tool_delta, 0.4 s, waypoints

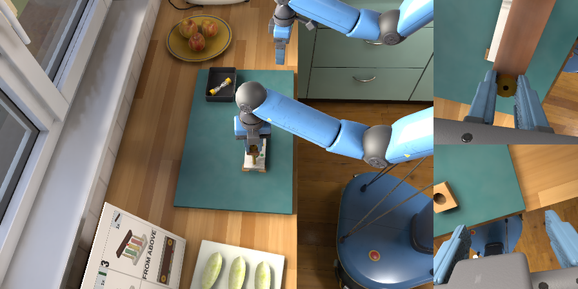R 120 919 925, 0 100 0, 26 0 97, 94. L 4 926 560, 0 100 0, 100 0 0, 24. Camera 1066, -9 85 52, 99 11 0

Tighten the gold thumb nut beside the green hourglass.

R500500500 L500500499500500558476
